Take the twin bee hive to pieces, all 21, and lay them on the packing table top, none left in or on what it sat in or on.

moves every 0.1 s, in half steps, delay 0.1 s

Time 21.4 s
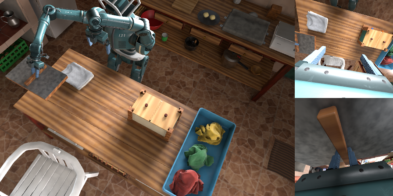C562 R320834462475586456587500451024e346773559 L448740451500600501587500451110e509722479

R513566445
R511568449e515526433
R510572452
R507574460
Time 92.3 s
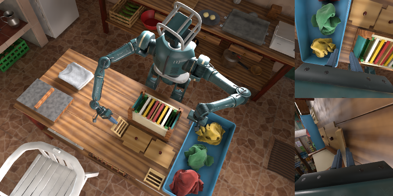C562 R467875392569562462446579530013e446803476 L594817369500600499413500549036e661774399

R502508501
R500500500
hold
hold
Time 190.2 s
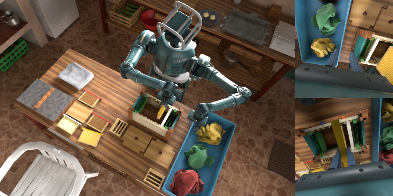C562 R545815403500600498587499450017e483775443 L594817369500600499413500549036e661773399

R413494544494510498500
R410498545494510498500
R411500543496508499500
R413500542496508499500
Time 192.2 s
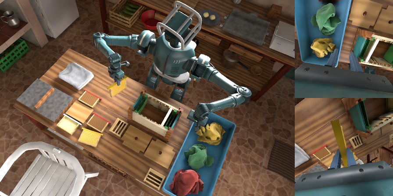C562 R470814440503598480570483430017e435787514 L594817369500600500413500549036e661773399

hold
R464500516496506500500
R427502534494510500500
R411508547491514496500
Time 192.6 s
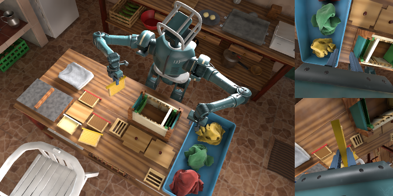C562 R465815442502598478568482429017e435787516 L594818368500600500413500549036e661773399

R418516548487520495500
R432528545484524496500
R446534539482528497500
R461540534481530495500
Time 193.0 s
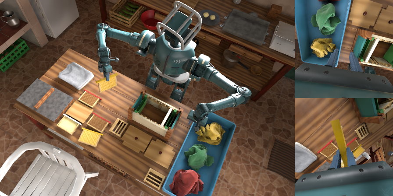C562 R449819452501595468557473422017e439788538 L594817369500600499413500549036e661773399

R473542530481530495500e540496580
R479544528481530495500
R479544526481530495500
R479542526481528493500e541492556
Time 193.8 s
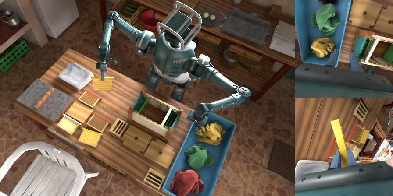C562 R439838464490583445518447417017e456785567 L594817369500600499413500549036e661773399

R476544529481530495500
R478542530481530495500
R478540530481528495500e527504523
R480540531481528495500
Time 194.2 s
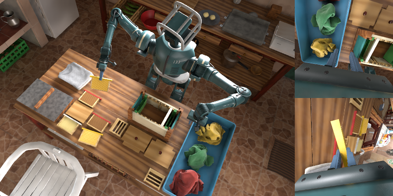C562 R434847470479575437498435424017e463783573 L594817369500600499413500549036e661773399

R477542532481530495500
R477544532481530495500
R478544530481530495500
R480548524482526495500
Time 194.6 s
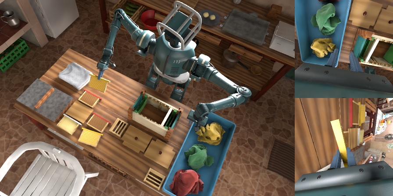C562 R429858477467565432478425438017e471791579 L594817369500600499413500549036e661773399

R481552516484520496500
R484552502491512496500
R490548494496506499500
R493540491
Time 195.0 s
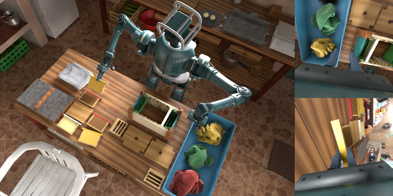C562 R426867479461561431471421446017e474802580 L594817369500600499413500549036e661773399

R495532492
R498516495
hold
hold
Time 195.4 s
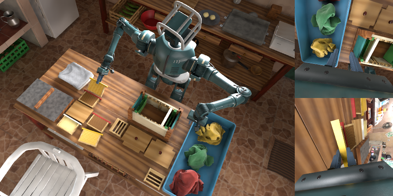C562 R425873477461561431471421446017e473808578 L594817369500600499413500549036e661773399

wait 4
R499498502
hold
hold
hold
R501500498
R501504498
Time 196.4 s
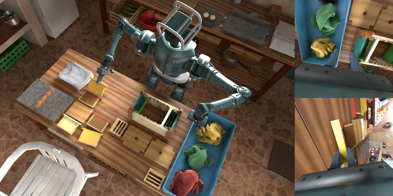C562 R425873477461561431471421446017e473808578 L594817369500600499413500549036e661773399

R501508498
R500510500
R501508498498500499500
R501506498
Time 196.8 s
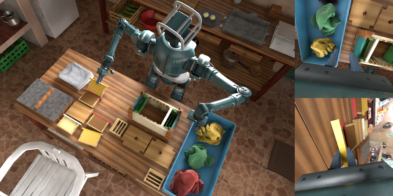C562 R425875477461561431471421446017e473809577 L594817369500600499413500549036e661773399

R500498500
R501498503
hold
hold
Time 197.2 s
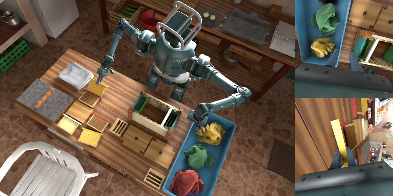C562 R425875477461561431471421447017e473809577 L594817369500600499413500549036e661773399

hold
hold
R500500500500500500533
hold
hold
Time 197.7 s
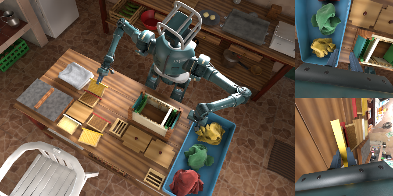C562 R425875477461561431470421447023e473809577 L594817369500600499413500549036e661773399

hold
hold
hold
hold
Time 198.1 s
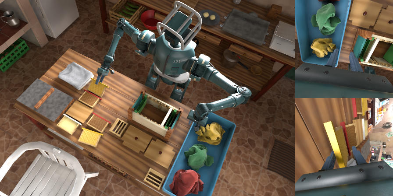C562 R425875477461561431470421447050e473809577 L594817369500600499413500549036e661773399

hold
R501506503503500497500
R502514507506500496500
R501522509508500497500e474476490
R503526508508500497500e461462483
R507526509508500497500e464464482
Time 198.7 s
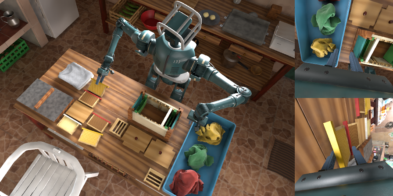C562 R425878478462564433469423444050e471807576 L594817369500600499413500549036e661773399

R508522512508500497500
R510516519506500496500
R513504522
R514480525503500499500e519478518
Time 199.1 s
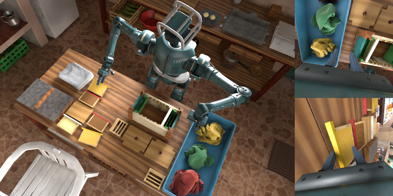C562 R427882482464569437467427440050e467801575 L594817369500600499413500549036e661772399

R511456521503500499500e522464521
R510434514
R506424507
R504448501
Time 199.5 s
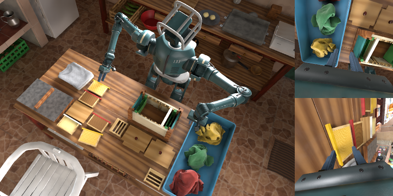C562 R429872485465570437466428439050e471790579 L594817369500600499413500549036e661772399

hold
hold
hold
hold
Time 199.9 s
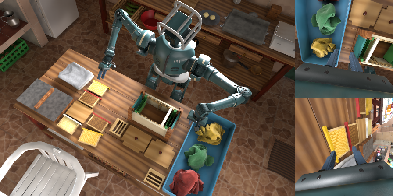C562 R430868485465570438466428439050e471788579 L594817369500600499413500549036e661772399

hold
B500501500
B500505500
B500512500
B500518499
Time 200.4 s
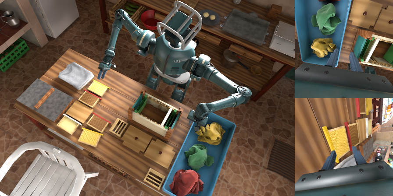C562 R430868485465570437466428439050e473789578 L595817368500600499413500549036e663772398

B500524499
B500528499
B500532500
B500535500
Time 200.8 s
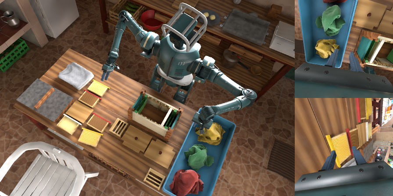C562 R438868481465570438466428439050e480789574 L602817364500600499413500550036e669772394

B500536499
B500537499
B500537499
B500536499
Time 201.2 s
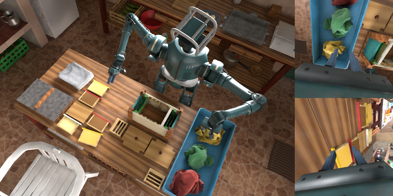C562 R451868474464570438466428439050e493789567 L615817357500600499413500550036e682772387

B500532499
B500529499
B500525500
B500520500
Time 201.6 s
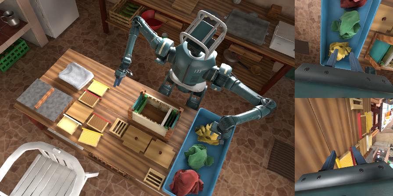C562 R463868467464570438466428439050e505789561 L627817350500600499413500550036e694772380

B500514500
B500508499
hold
hold
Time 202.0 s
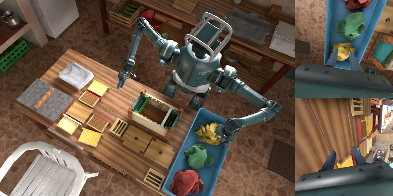C562 R469867464464570438466428439050e511789558 L632817346500600500413500550036e700772377

hold
hold
hold
R501484492507488503500
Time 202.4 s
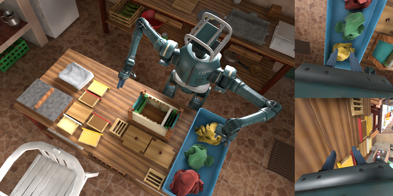C562 R469868465464570438466428439050e511789558 L632817347500600499413500550036e700772377

R503470482513476505500
R509466476518472505500
R509464478518472505500
R508462479518470505500
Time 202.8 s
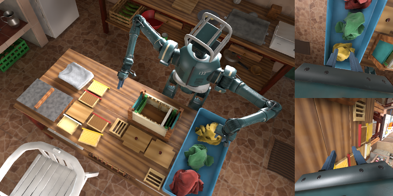C562 R470862461472575440478434428050e505778553 L632817346500600499413500550036e700772377

R507462477516470504500
R507462477516470504500
R507462477517470506500
R507460477517470506500
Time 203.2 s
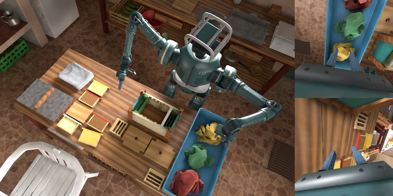C562 R471854457482581444496443418050e499761541 L632817347500600499413500550036e700772377

R507460477518470505500
R507462477516470504500
R507464477516470504500
R506462479518470505500
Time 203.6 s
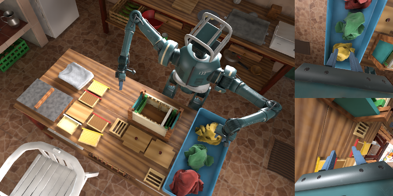C562 R473846452490587451517453413050e498756538 L632817347500600499413500550036e700772377

R505462481518470505500
R506462479518470505500
R511464476516470504503
R522468470516470504500e471522474
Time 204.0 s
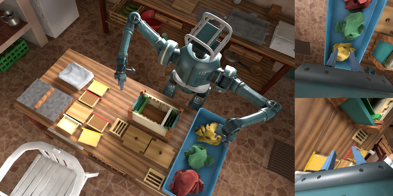C562 R474838447497592462537465414051e495760536 L632817347500600499413500550036e700772377

R535472464516470504493
R543482467513478505500
R546490470509484504500
R547494473507488503500
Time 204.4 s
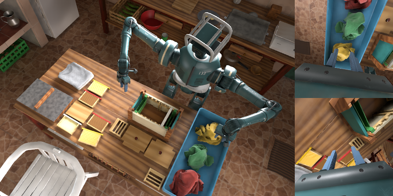C562 R481833441500596471554476419046e489766531 L632817346500600499413500550036e700772377

R547496473506488500497e474532467
R545498472504490501500e488476459
R548498469504492501500
R553496467506490502500
